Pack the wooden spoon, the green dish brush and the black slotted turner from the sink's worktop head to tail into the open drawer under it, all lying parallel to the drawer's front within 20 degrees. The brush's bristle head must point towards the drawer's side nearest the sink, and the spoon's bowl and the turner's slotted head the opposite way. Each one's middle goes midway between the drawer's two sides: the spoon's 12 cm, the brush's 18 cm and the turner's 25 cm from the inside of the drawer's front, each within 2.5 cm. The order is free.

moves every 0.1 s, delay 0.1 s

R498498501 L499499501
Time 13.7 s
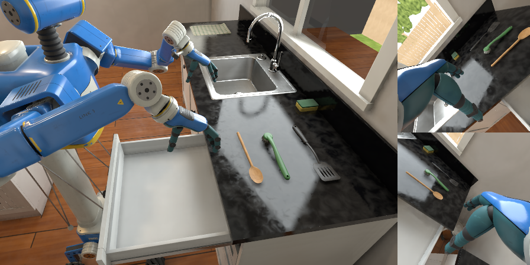C541 R495614369499600500600501508096t515488623i521606624m504606625e402580322 L501632492501600500400501490096t515512623i521394624m504394625e446639546

Re500499500 B499505500
R497498500e501503499 B495517500
R497498503 B490532500
B487544500
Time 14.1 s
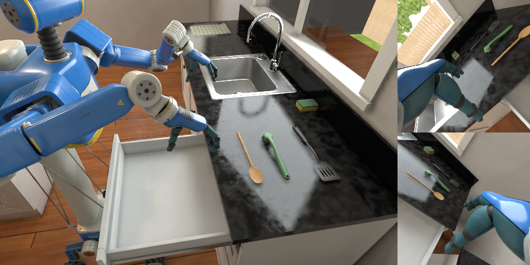C541 R494615371498600501600501508096t515488623i521606624m504606625e401579325 L500632494500600501400500490096t515512623i521394624m504394625e445639549

B485551500
B486549500
B488541500
B492527500
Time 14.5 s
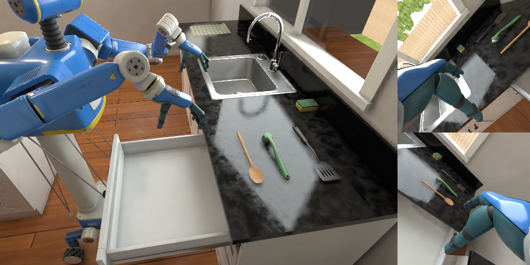C541 R484613398499600499600501508096t515488623i521606624m504606625e392580348 L490632521501600499400501490096t515512623i521394624m504394625e435639572

hold
B500502496
B501503489
B502509481
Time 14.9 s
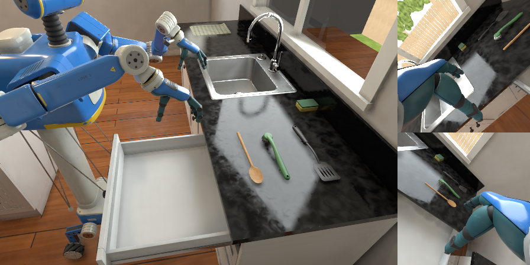C541 R484614398499600500600501507096t515488623i521606624m504606625e390580351 L490632520500600500400500491096t515512623i521394624m504394625e436639573

B504513474
B505517466
B505520459
B506522452
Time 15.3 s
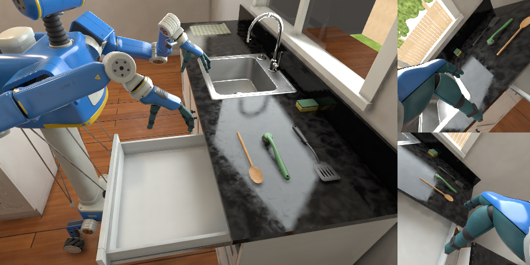C541 R477614392499600501600501499096t515488623i521606624m504606625e382580353 L494632513501600500400501500096t515512623i521394624m504394625e443639573

B507524446
B508527440
B509529434
B510531429
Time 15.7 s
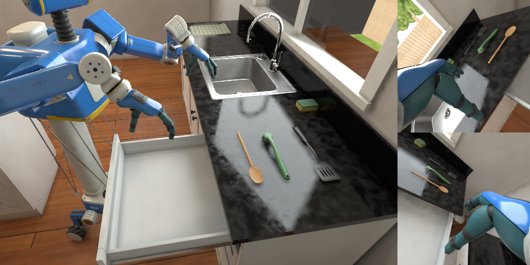C541 R464614384499600501598501483096t515488623i521606624m504606625e364580361 L501632501500600500401500516096t515512623i521394624m504394625e459639568

B511533425
B511535422
B512537419
B512537418
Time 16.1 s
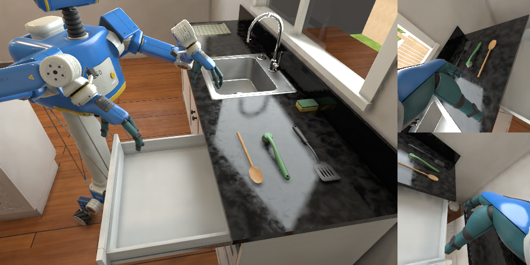C541 R443614377499600501592501461096t515488623i521606624m504606625e342580376 L506632482500600500407500538096t515512623i521394624m504394625e480639557

B512537416
B513538414
B513539414
B513538415
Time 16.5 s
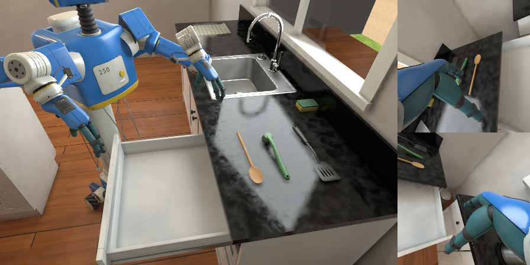C541 R420614374500600501579501439096t515488623i521606624m504606625e322580398 L507632461500600500420500560096t515512623i521394624m504394625e500639540

B512537416
B512536419
B511535422
B511534424
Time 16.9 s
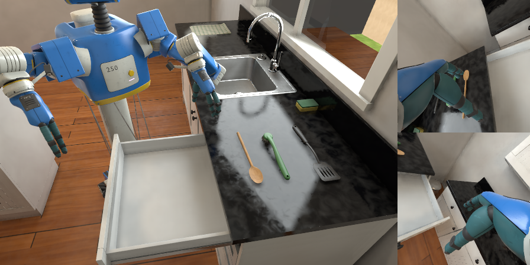C541 R395614378500600501560501420096t515488623i521606624m504606625e305580432 L502632438500600500439500579096t515512623i521394624m504394625e518639512

B510532429
B509530434
B508527439
B508525444
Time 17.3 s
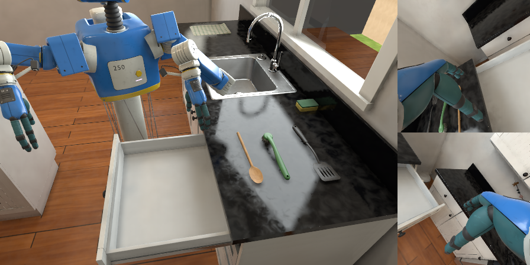C541 R379614384500600501545501411096t515488623i521606624m504606625e301580450 L495632424500600500454500589096t515512623i521394624m504394625e524639497

B507522451
B505519457
B504516464
L499498502 B504513472
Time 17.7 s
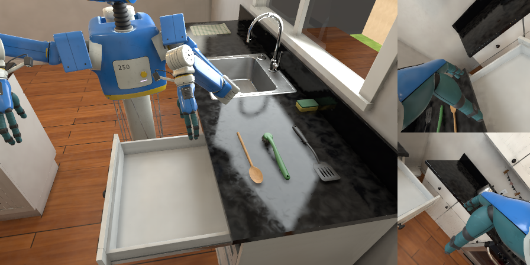C541 R367614391500600501531501405096t515488623i521606624m504606625e299580471 L488632413500600500468500595096t515512623i521394624m504394625e527639479

B503510479
B501506487
hold
hold
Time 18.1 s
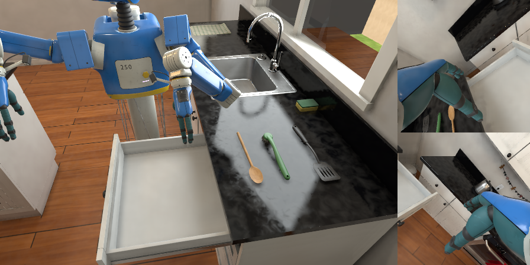C541 R364614394500600501527501404096t515488623i521606624m504606625e300580476 L486632410500600500472500596096t515512623i521394624m504394625e528639474

hold
hold
hold
hold
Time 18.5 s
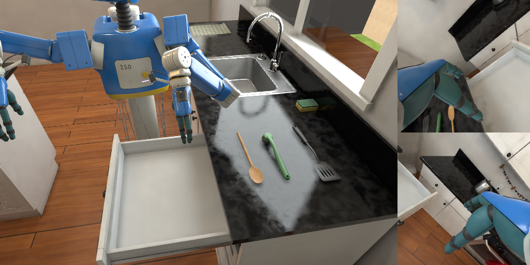C541 R363614393500600501527501404096t515488623i521606624m504606625e300580476 L485632410500600500472500596096t515512623i521394624m504394625e528639474

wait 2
Li499500500m500507500
Li497500500m500533494
Li495500500m501555473
Li495500500m502550457
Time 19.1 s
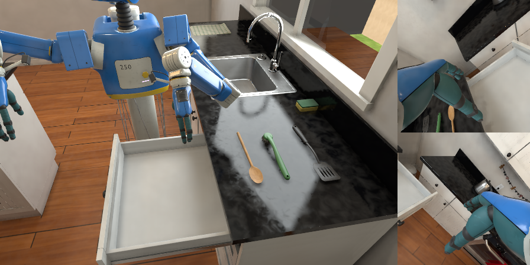C541 R364614394500600501527501404096t515488623i521606624m504606625e300580476 L485632411500600500472500596096t515512623i520394624m504407625e528639474

Lm502526462
Lm501508479
hold
Lm500501494
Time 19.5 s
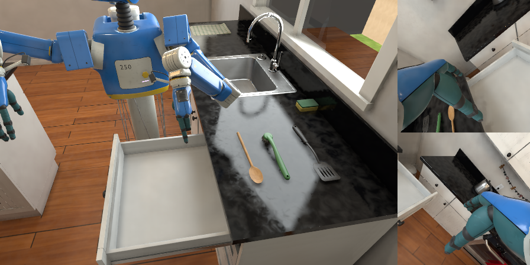C541 R364614394500600501527501404096t515488623i521606624m504606625e300580476 L485632411500600500472500596072t515512623i515395624m506456580e528639474

Lt500498501i500501501m500500496
L506503503500496500500
L514509505500491500500i500504502e510501510
L523515508500486500500t500494501i500504501m500500499e517500516
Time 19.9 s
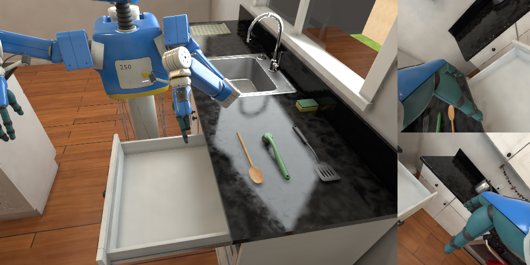C541 R363614394500600501527501404096t515488623i521606624m504606625e300580476 L486633411500600500469500595069t515511623i515397625m506457575e529639476

L529518510500483500500t500498500i500501500e521499520
L532520511500481500500t500495501i500505501e520500521
L532520511500481500500t500489503i500512503m500500498e518500521
L531519510499481500500t500496500i500505500m500500501e517499520
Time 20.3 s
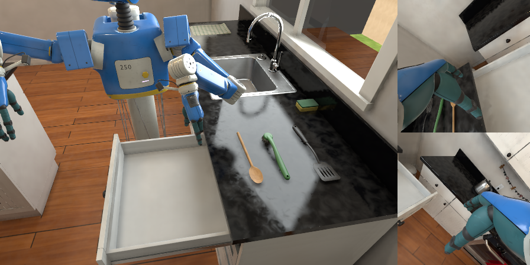C541 R364614394500600501527501404096t515488623i521606624m504606625e300581476 L496640414500600500451500587064t515507624i515400625m506457574e535639482

Re501497502 L530519510500481500500t500497499m500500501e515498519
L531520509500481500500t500499498e514497518
L531520509500481500500t500499499i500502499e512497518
L532521511500480500500t500496499i500505499e511498518
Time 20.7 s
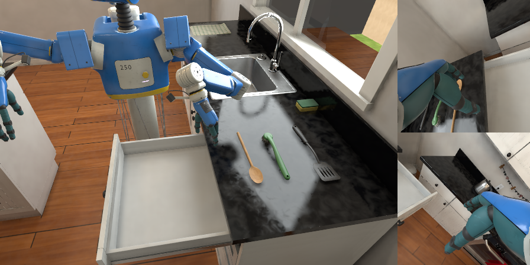C541 R363614394500600501527501404096t515488623i521606624m504606625e300580476 L507648417500600500430500571054t516500625i515406626m506457574e541638490

Re500499500 L531520511500480500500t500495500i500504501e510497517
L531520511500481500500t500485500i500513501m500500498e510497516
L532518510500481499500t500498497i500503495m501500500e509497514
L533518511500481499500t500499493i500501493e508497513
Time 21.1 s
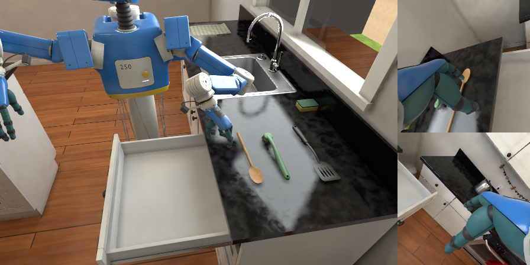C541 R364614394500600501527501404096t515488623i521606624m504606625e300580476 L519657421500600500413500550043t515493624i515413626m506457574e545638497

Re500499501 L532517510500480500500t500502493i500498492m500500501e507498512
L531517510500481500500t500499493i500502492e505498510
L531517510500481500500t500496491i500503493e504498509
L532518510500481500500t500495491i500504492e504499509
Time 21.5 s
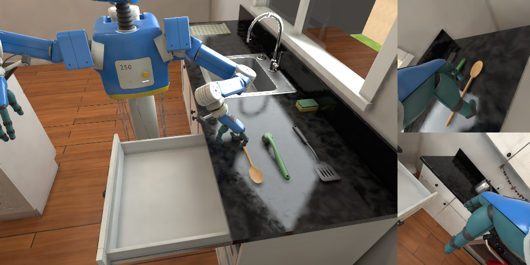C541 R364614394500600501527501404096t515488623i521606624m504606625e300580476 L532664424500600500403500526039t516490617i515417616m506457574e548637502

L532518510500481500500t500494493i500504494e504497508
L531517511500481499500t500495496i500504496e506492507
L531516511500482499500t501495498i501504499e507486506
L526512510500485500500i501504499e506486504
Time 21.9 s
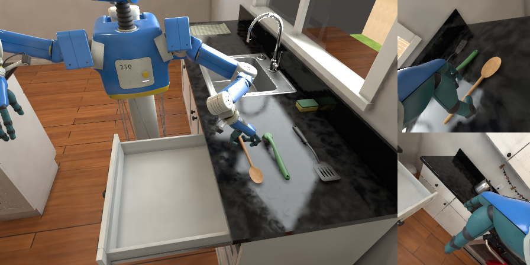C541 R364614394500600501527501404096t515488623i521606624m504606625e300580476 L544672428500600500400500500029t516483607i516422608m506457574e550635506

L518508507499489500500t500497499m500500499e504490502
L509504505499494500500t499500500i500501500m500500501e502495500
Lt500499500i500502500m500500499
Lt500502500i500501500m500500501
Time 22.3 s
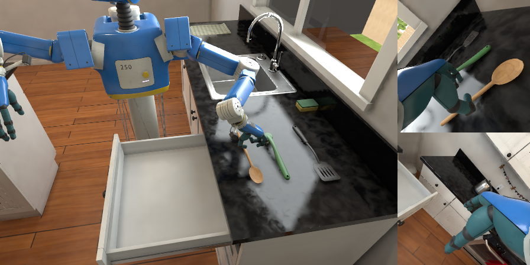C541 R364614394500600501527501404096t515488623i521606624m504606625e300581476 L552676431501600500401501483023t516480606i517426607m506457574e552631507

L499499501500500500500t500499500i500502500m500500499
Li500499500m500500501
L500501501t500496500i500502500
L500508501t501500500m500499500e500497499
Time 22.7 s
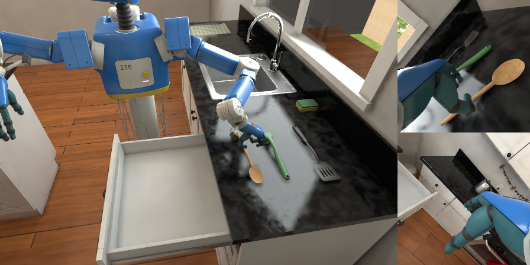C541 R364614394500600501527501404096t515488623i521606624m504606625e300581476 L552676431501600500401501483022t516479606i517427607m506457575e552631507

L499516502i500501500m500500499e500497499
Re500499500 L499523503t500498500i500502500e499502499
L498527503t500499500i500501500m500501500
L498525501t500498500i500502500
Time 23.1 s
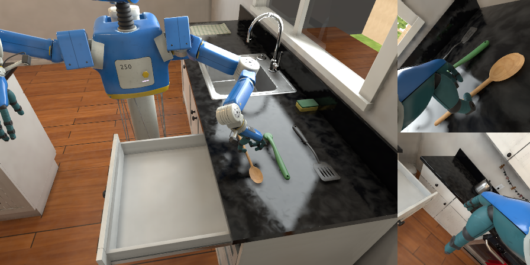C541 R364614394500600501527501404096t515488623i521606624m504606625e300580476 L552683431501600500401501483020t517478606i517430607m506456574e552630507

L499519500i500500501m500500501
L500511501
L500506501i500499500
hold
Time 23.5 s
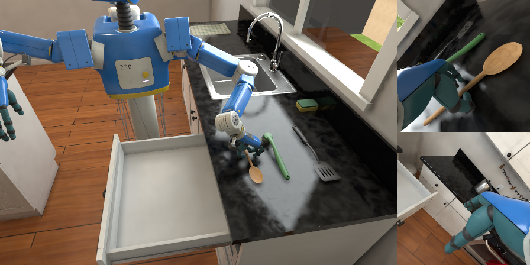C541 R364614394500600501527501404096t515488623i521606624m504606625e300580476 L552691431501600500401501483018t517477606i517430608m506457575e551634507

hold
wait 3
L500497502
hold
hold
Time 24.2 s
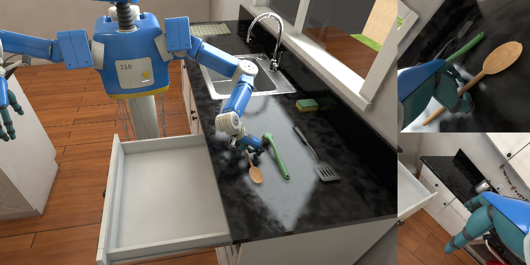C541 R364614394500600501527501404096t515488623i521606624m504606625e300580476 L552691431501600500401501483018t517477606i517429608m506457575e551634507

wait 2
L500500501
L500501501
L500503501
L500503501
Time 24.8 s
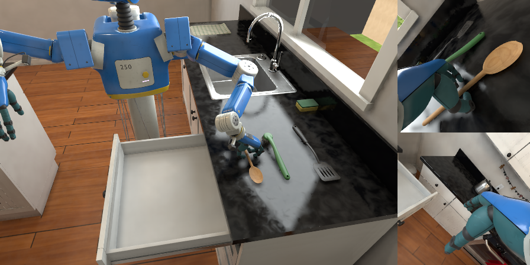C541 R364614394500600501527501404096t515488623i521606624m504606625e300580476 L552691431501600500401501483018t517477606i517430607m506457575e551635508

L500499501
hold
hold
Li500500501
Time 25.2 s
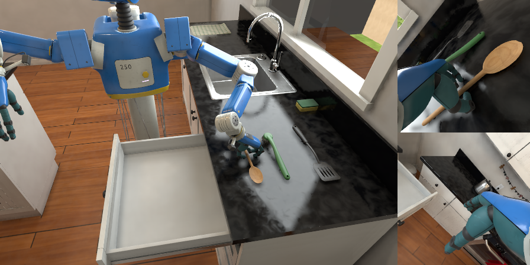C541 R364614394500600501527501404096t515488623i521606624m504606625e300580476 L552691431501600500401501483018t517477606i517430607m506457575e551635508

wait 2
L500499501t500497500i500503500
Lt501495500i501505500
hold
Li500505500
